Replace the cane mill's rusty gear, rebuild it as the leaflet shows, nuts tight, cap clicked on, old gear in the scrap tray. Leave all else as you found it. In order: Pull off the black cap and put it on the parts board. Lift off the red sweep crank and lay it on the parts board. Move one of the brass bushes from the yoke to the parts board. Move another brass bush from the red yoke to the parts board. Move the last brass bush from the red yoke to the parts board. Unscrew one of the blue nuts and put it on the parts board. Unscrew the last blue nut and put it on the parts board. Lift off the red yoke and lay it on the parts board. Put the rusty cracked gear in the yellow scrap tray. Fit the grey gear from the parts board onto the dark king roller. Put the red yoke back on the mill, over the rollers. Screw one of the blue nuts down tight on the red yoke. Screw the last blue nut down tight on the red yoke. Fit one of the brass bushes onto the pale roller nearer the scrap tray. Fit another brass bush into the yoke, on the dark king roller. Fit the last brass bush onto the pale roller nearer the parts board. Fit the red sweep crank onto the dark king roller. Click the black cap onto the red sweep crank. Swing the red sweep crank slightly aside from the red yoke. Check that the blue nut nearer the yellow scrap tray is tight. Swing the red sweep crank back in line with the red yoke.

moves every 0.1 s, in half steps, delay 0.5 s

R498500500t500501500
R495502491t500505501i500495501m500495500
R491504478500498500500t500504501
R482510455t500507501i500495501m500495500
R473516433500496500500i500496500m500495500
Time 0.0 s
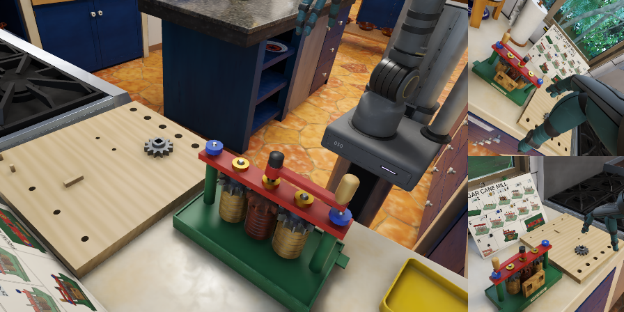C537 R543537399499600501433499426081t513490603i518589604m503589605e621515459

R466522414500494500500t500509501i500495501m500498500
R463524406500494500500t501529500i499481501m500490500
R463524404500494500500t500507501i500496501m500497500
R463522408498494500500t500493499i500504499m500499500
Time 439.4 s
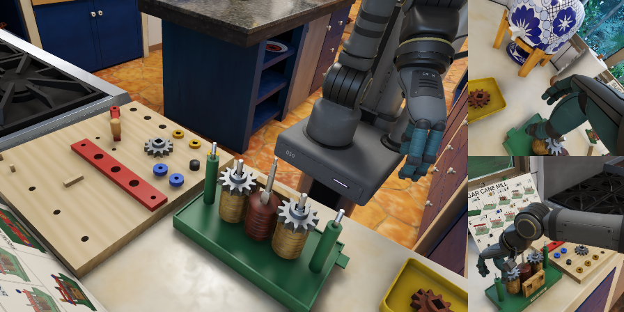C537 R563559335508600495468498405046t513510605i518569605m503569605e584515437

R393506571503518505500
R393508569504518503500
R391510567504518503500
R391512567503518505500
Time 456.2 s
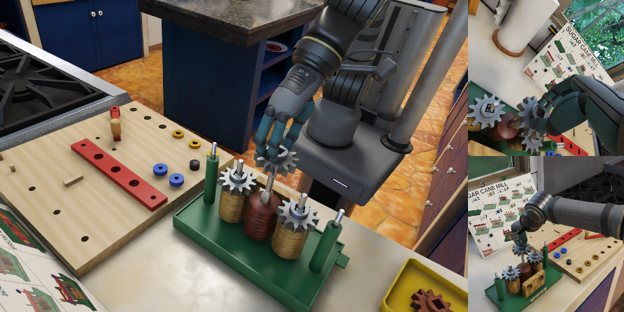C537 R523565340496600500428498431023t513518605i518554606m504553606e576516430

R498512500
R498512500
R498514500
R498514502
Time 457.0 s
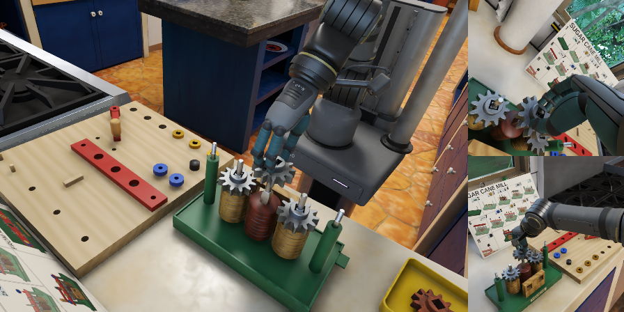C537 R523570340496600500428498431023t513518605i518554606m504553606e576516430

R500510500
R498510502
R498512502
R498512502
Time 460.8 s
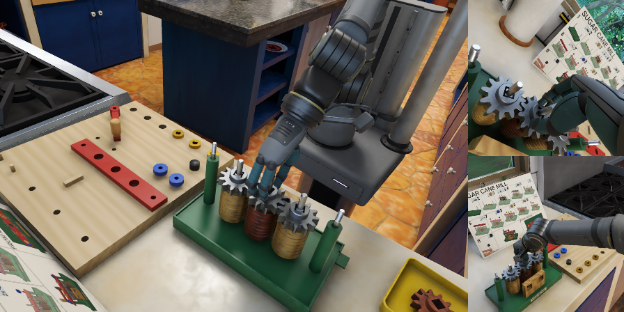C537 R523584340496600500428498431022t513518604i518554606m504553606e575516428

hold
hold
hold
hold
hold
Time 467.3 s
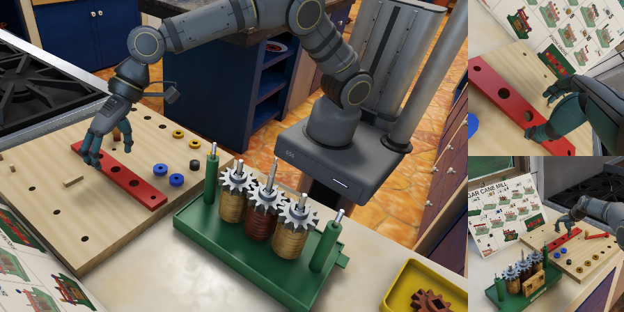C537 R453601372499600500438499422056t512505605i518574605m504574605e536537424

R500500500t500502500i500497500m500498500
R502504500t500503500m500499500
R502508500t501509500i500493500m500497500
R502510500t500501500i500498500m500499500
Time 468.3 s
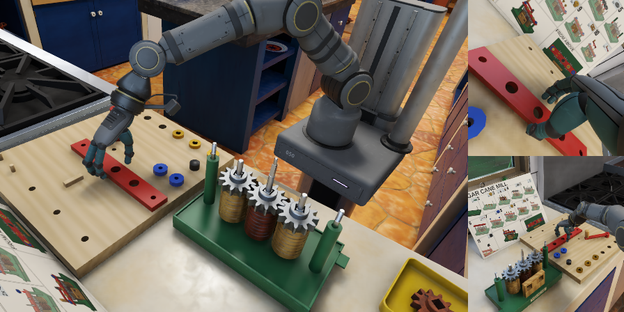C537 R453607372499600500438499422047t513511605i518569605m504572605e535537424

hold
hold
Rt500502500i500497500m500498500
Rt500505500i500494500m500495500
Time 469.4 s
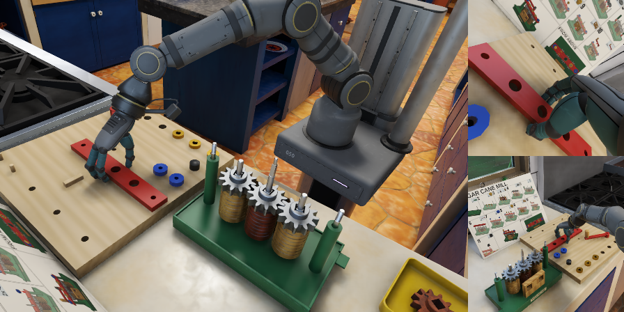C537 R453609372499600500438499422043t513510605i518566605m504567605e535538424

Rt500508499i499495500m500498499
R498500500t501517496i499488498m500494498
Rt502525493i499483496m500490497
Ri500486496
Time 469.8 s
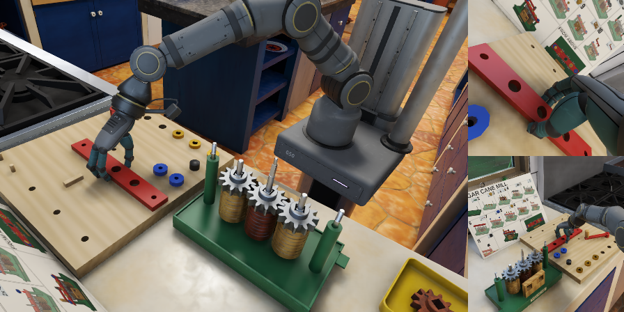C537 R453609372499600500438499422037t513513605i518562605m504562605e535538423

R500498500t502525493i500485496m500489497
hold
hold
hold
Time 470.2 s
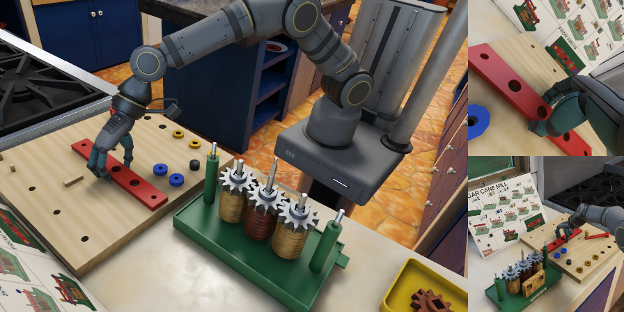C537 R453609372499600500438500422033t513515604i517561605m504562605e535538424

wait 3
R502498500
hold
hold
R500498500
hold
hold
R500496500
R500492500
R500482500
R500472500
R502462500
R502452500
R500442500
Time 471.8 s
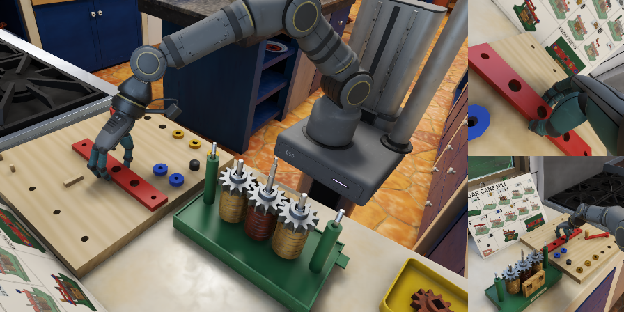C537 R453609372499600500438499422032t513516605i518561605m503561605e535538424

R500432502
R500424502
R502414500
R500410500
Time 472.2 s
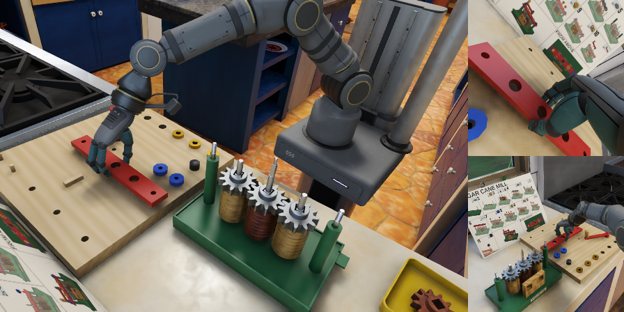C537 R453605372499600500438499422032t513516605i518561605m503561605e536537424

R500406500
R504404499
R511406494500498500500
R526412488
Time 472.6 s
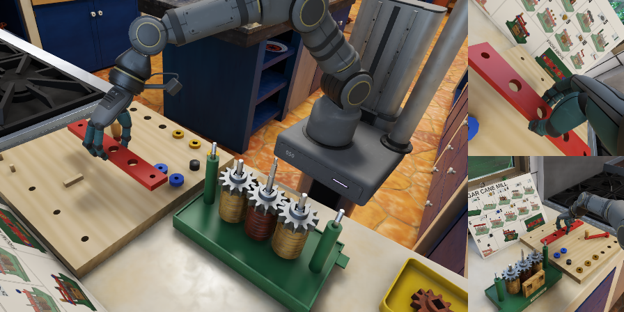C537 R453594372499600500438499422032t513516605i518561605m503561605e538534424

R541422482
R559438472
R572454466500498500500
R580474461
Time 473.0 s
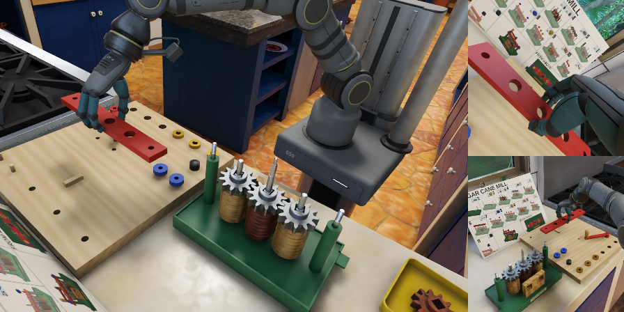C537 R454578372499600500438499422032t513516605i518561605m503561605e539533424

R584486462
R586494462
R586496462t501524493
R586498462500498498500
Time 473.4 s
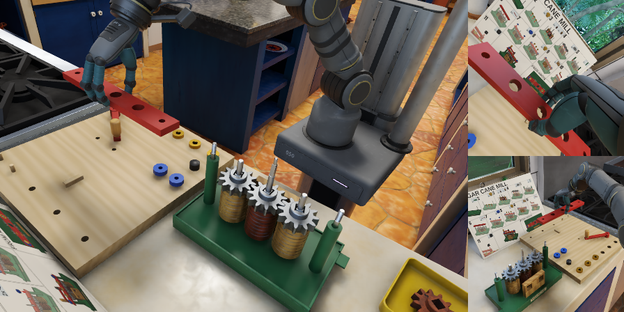C537 R460564369498600500439499421032t513516605i518561605m503561605e544530423

R584498462
R584498462
R584496462500498500500
R584496462
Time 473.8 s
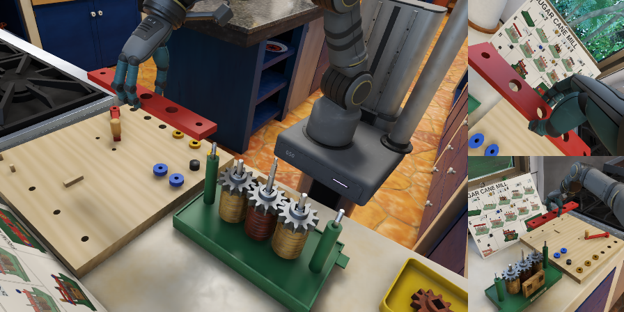C537 R474561362498600500439499421032t513516605i518561605m503561605e555523424

R584496462
R582496463
R580496465500498498500
R576496467
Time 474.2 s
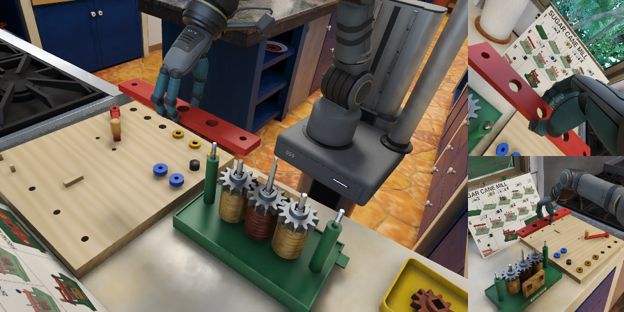C537 R490561355499600500440499420032t513516604i518561605m503561605e564519426

R569498470
R561498472
R550502479
R537506485
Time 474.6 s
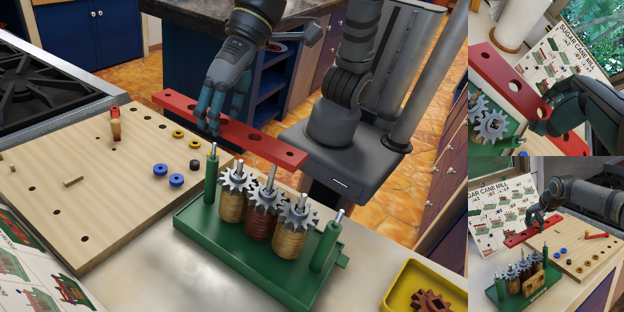C537 R503561349498600500440499420032t513516604i518561605m503561605e571517429

R527512494
R516512500
R508510503
R502506502
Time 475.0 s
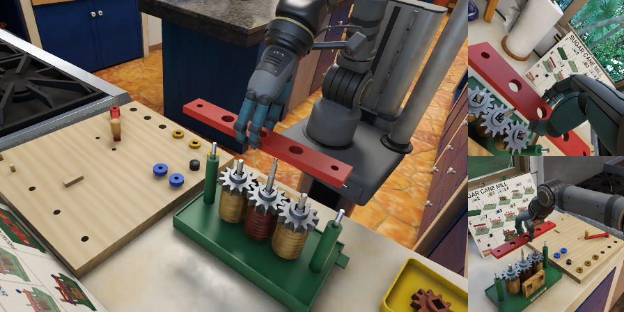C537 R518561343499600500441500419032t513516604i518561605m503561605e574516430

hold
hold
hold
hold
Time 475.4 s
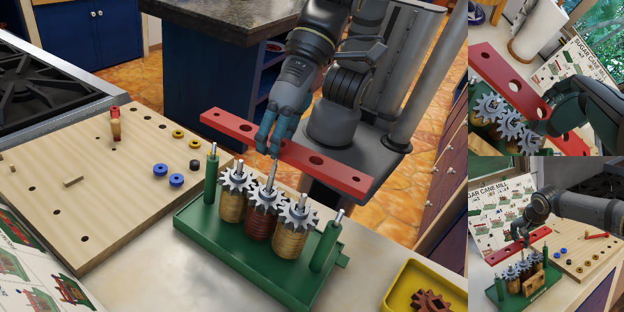C537 R523563341499600500441499419032t513516604i518561605m503561605e576516431

hold
R498498502
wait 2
R498498502
R498500502
R498504502500500502500
R498508500
R498510500502500502500
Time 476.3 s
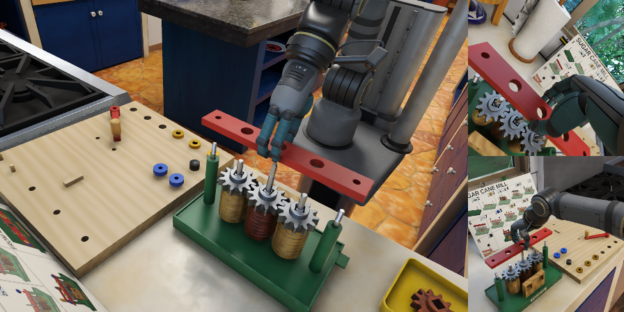C537 R524564341499600500441500419032t513516604i518561605m503561605e576515431

R498510500
R498512500502498502500
R498512500
R498512500
R498512500
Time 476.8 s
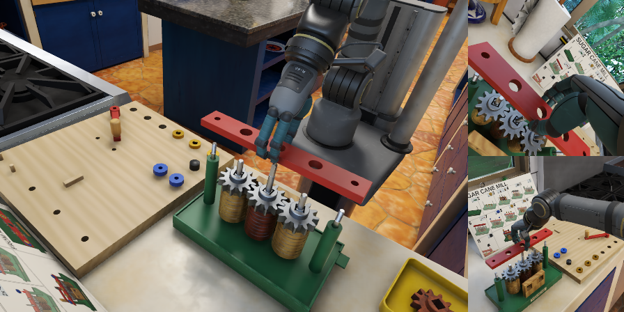C537 R524565341498600500441499419032t513516604i518561605m503561605e576515431

R498512502
R498512502
R498512502
R500512500
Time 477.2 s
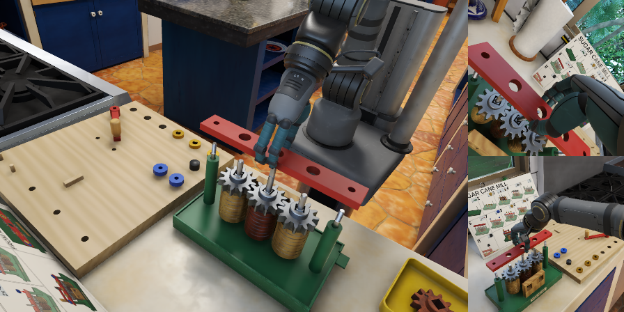C537 R523567341497600501441499419032t513516604i518561605m503561605e576516431

R500512500
R500510500
hold
R498504502
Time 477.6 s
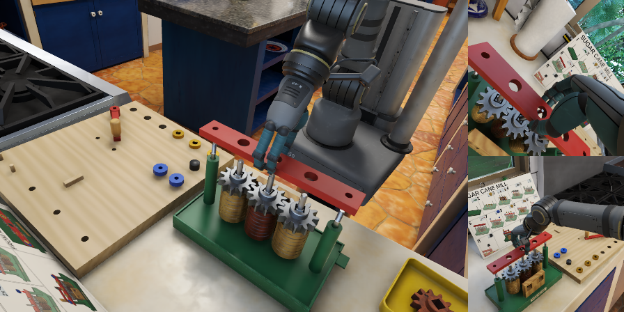C537 R523570341497600501442499419032t513516604i518561605m503561605e576516431

hold
hold
hold
hold
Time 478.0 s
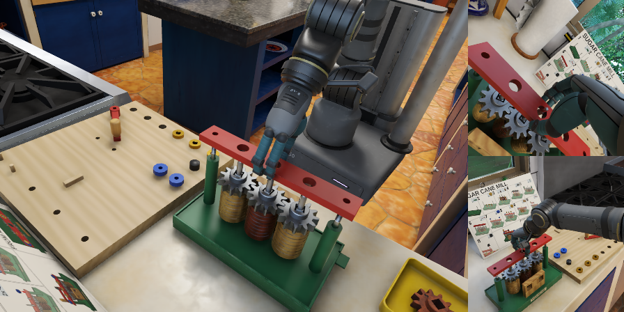C537 R523573341497600501442499419032t513516604i518561605m503561605e576516431

R500500500
R500504500
R500506500
R500508500t500524493
R500508500
R500508500
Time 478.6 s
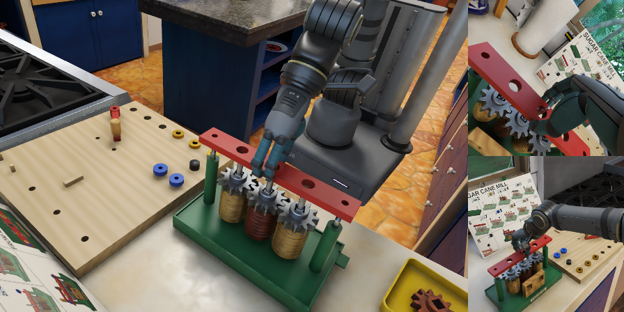C537 R523573341497600501442499419032t513516604i518561605m503561605e576516431

R498508500
R498508502
R498508502
R500508502
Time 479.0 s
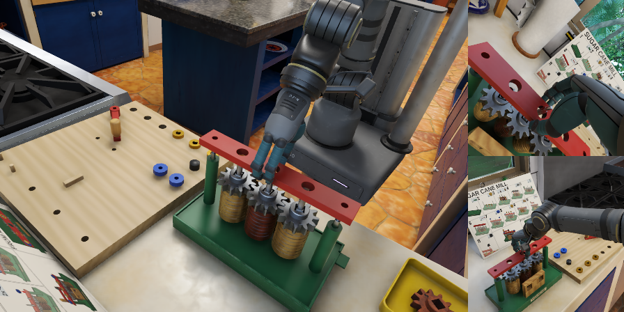C537 R523575341497600501442499419032t512516604i518561605m503561605e576516430

R500508502
R500508500
R498508500
R498508500
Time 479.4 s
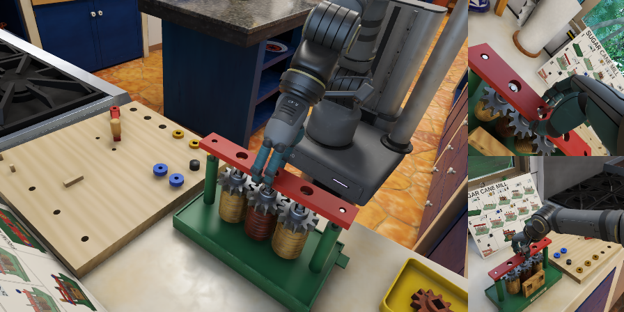C537 R524577341497600501442499419032t512516604i518561605m503561605e575516430

R498508502
R498508502
R498508502
R500508500
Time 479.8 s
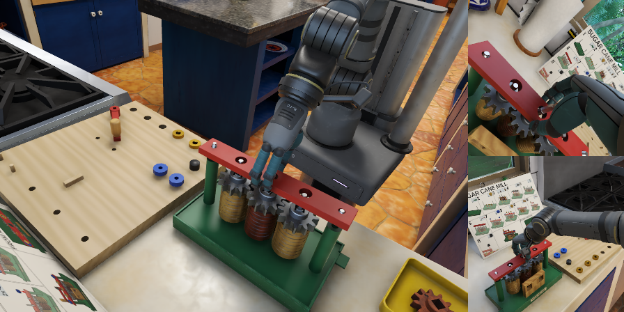C537 R524578341497600501442499419032t512516604i518561605m503561605e575516430

R500508500
R500508500
hold
R498502502
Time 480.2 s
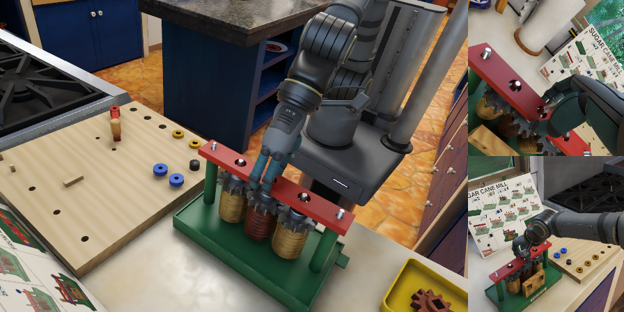C537 R523580341497600501442499419032t512516604i518561605m503561605e575516430

hold
hold
R498502502t501514497i499492498m501494498
Rt500501500i500499500m500499500
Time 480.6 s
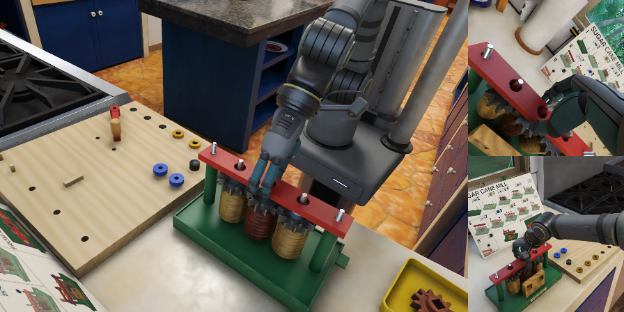C537 R524582341497600501442499419032t512516604i518561605m503561605e575516429

Rt500499500i500501500m500501500
Rt500499500i500501500m500502500
Rt500498500i500502500m500502500
Rt500498500i500502500m500502500
Rt500493500i500508500m500507500
Rt500493500i500509500m500508500
Rt500495500i500506500
hold
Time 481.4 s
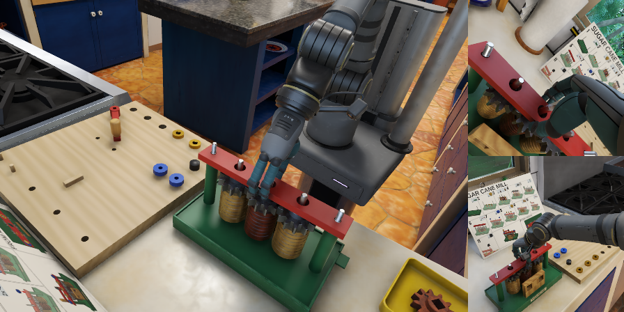C537 R523582341497600501442499419037t512514604i518563605m504563605e575516429

hold
hold
hold
Rt501500500
hold
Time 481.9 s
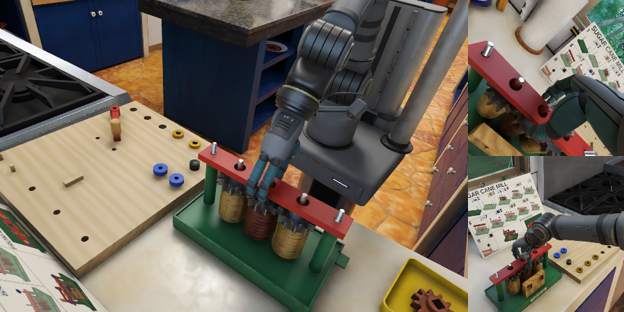C537 R523583341497600501442499419051t512507605i518571605m504571606e575516429

hold
R500492500
R500484500
R500466500
R498450500
R498428500
R493412503
R476408515
R453418530500502500500
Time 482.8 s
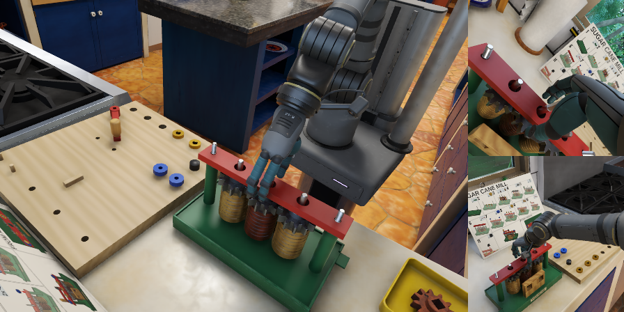C537 R524581341497600501442499419052t513507605i518571605m504572605e575516429

R428448548500504500500
R410476560500506500500
R399498566500508500500
R397508568500508498500
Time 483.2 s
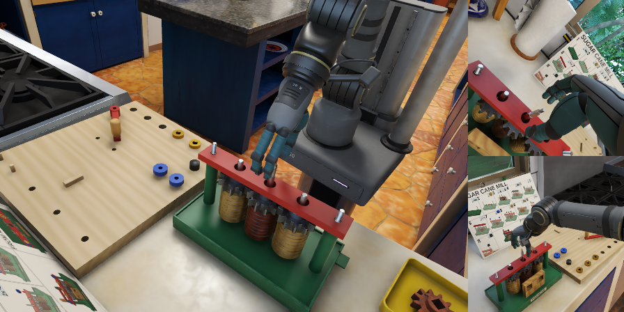C537 R523568341497600501442499419052t513507605i518571605m504572605e576516431

R397512568500508500500
R399518568500508500500
R406538563500508500500
R420560553500508500500
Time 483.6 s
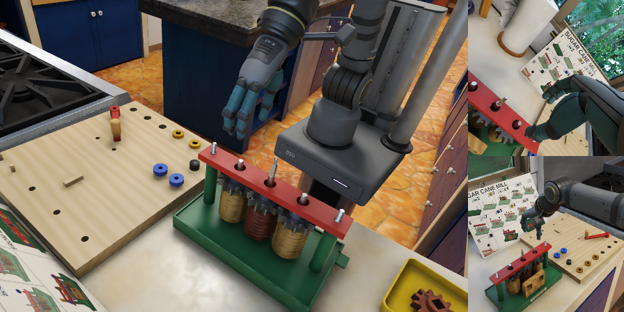C537 R511559349497600501440499420052t513507605i518571605m504572605e575516432

R444588538500508500500
R467604521498508500500
R486610510498506500500
R493606503500506500500
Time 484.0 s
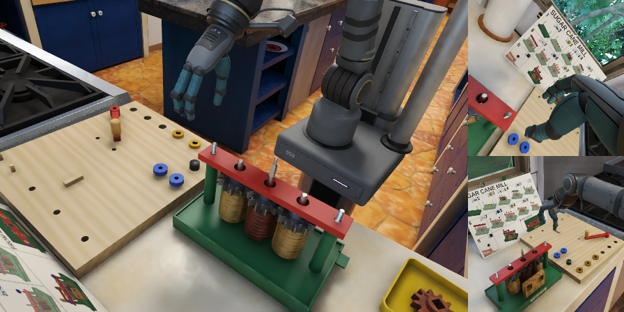C537 R493562361498600501436499423052t513507605i518571605m504572605e570516431

R498590502
R500574500
R500550500
R500532500
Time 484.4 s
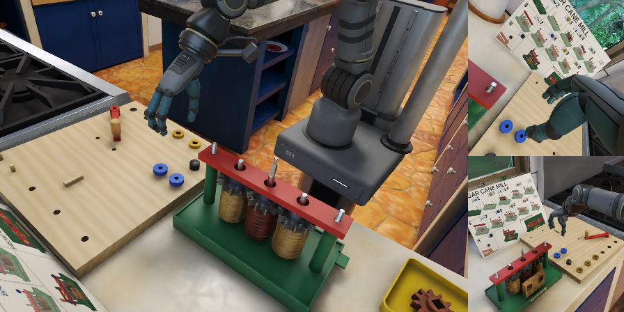C537 R484577368498600501432499426052t513507605i518571605m504572605e565518429

R500516500
hold
hold
hold
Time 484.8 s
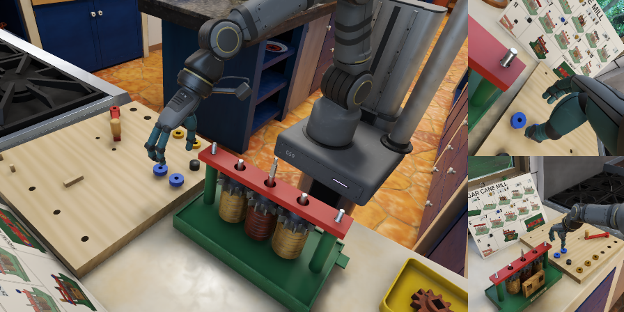C537 R483593368498600501431500428052t513507605i518571605m504572605e562519427

hold
Rt500498500i500503501m500496499
Rt500493501i498509501m500484491
Rt500487500i496514500m501468474
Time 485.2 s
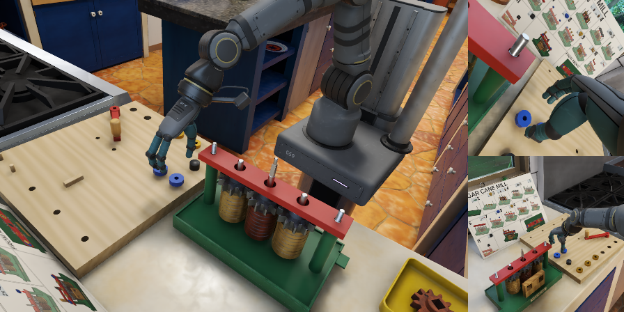C537 R483596368498600501431499428052t513507605i518571605m504572605e561520427

Rt500486499i496513498m502470462
Rt500490498i497508498m502483468
Rm501495482
Rt500497499m500499493
hold
Rt500506501i500498501m500500499
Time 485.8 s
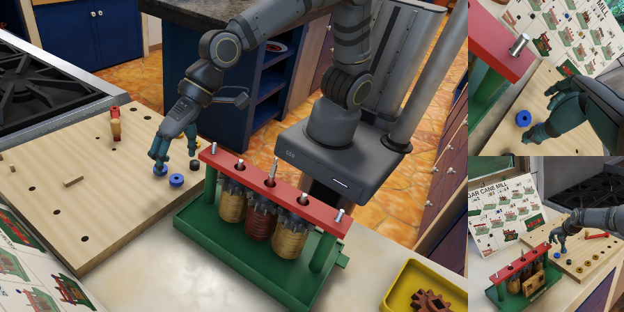C537 R483596368498600501431499428055t513497605i515583606m504547589e561520427

R498504500t500512501i500493501
R498508502t500516501i500489501
R498516502t500513500i500488500
R500520502t500510500i500488500
R500526500500498500500i500494500
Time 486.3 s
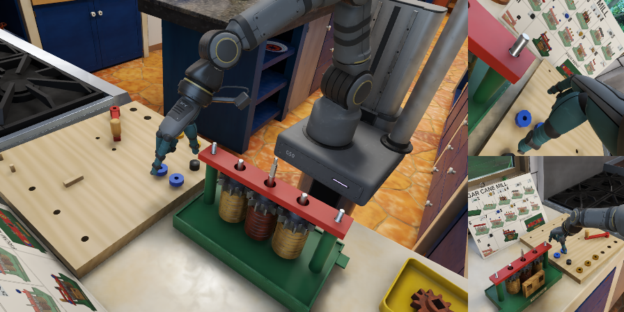C537 R483596368498600501431499428060t513490603i513589604m505536563e561520427

R500528500t500504500i500494500
R500530500t500505500
R500530500t500512499i500490500m500500498
R500528500t500502500i500496500m500500499
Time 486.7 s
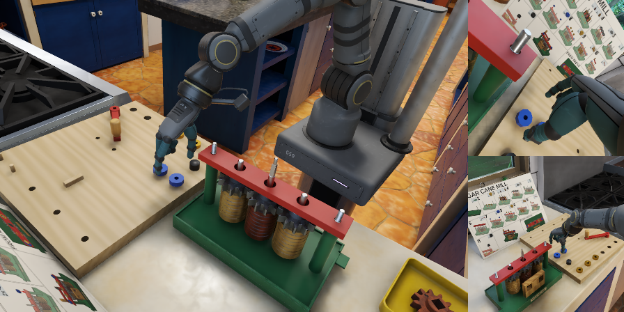C537 R483597368498600501431499428040t513505605i513577605m505536563e560520426

R498526500498498500500t500497500i500501500m500500501
R498522500m500500501
R498516502
R500508500
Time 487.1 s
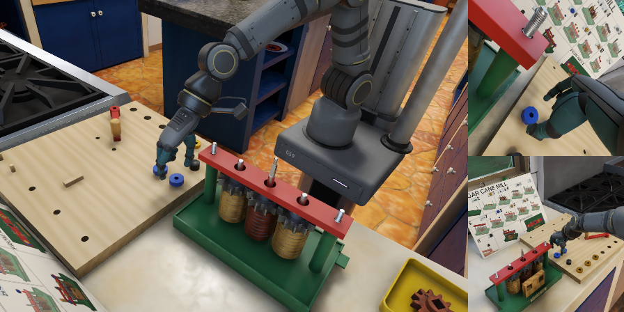C537 R483602368498600501432499427029t513511605i513569605m505536563e558521426

hold
hold
hold
Rt500506500i500495500
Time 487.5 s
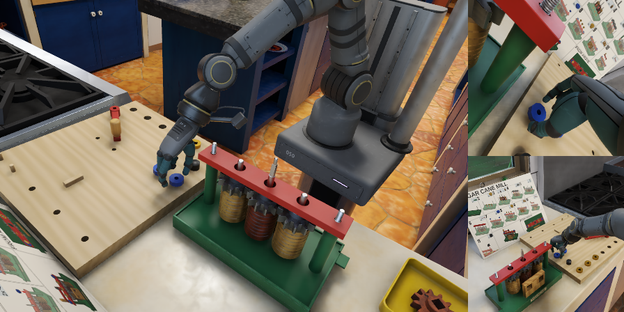C537 R483607368498600500432499427026t513513604i513567605m505536562e556522426

R500500500
hold
Rt500504500i500495500
Rt500504500
Rt500504500i500496500
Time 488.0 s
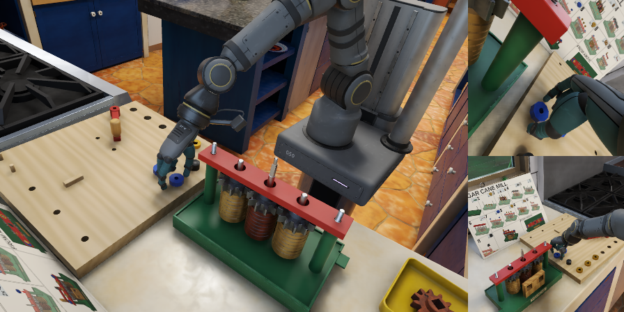C537 R483608368498600500432499426028t513511604i513568605m505536562e555522426

Rt500504500i500496500
Rt500500499i499500500
Rt500504499i500496499m500500499
Rt501508498i501492498m500500497
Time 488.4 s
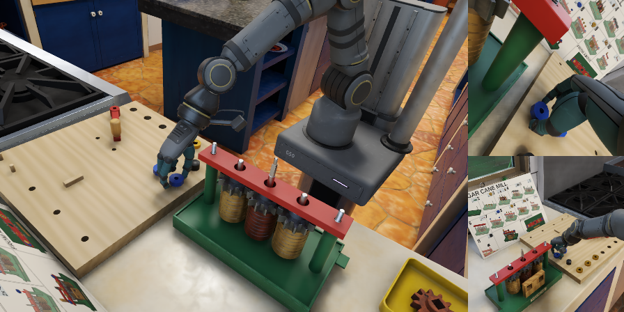C537 R483608368498600500432499426019t513518605i513561605m505536562e555522426

Rt501511498i502489498
Ri501490498m500500497
Rm500500497
R500498500t500505499i500495499
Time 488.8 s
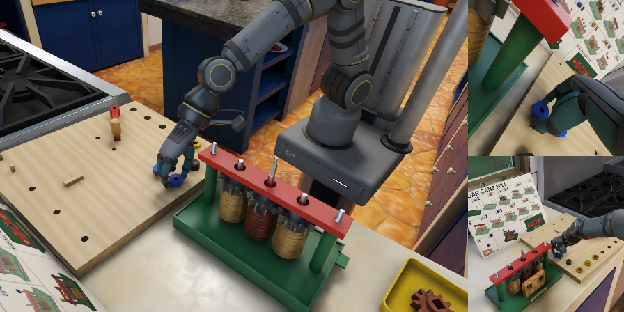C537 R483608368498600500432499426016t513519604i513560605m505536562e556522426

R500496500t500504499i500496499m500500497
R500494500
R500488500
R500482500
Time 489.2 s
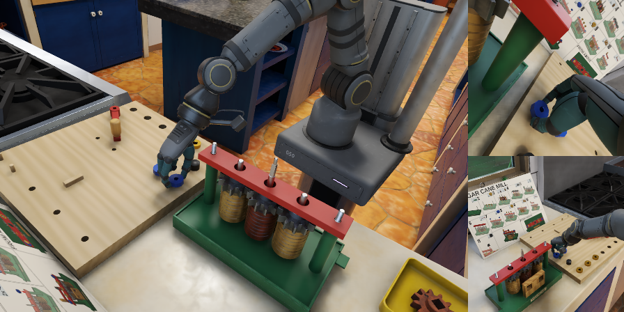C537 R483608368498600500432499426014t513521604i513558605m505537559e555522426

R500474500
R500466498500498500500
R498460498500488500500
R498454500500476500500
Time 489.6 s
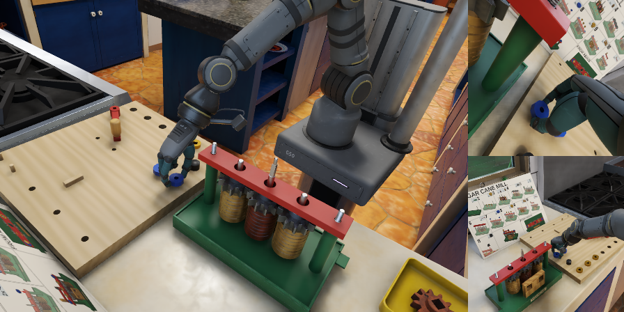C537 R483608368498600500432499426015t513520604i513559605m505537556e556522426

R498448502500466500500
R500444502500460500500
R500442500500458500500
R500440500500458500500
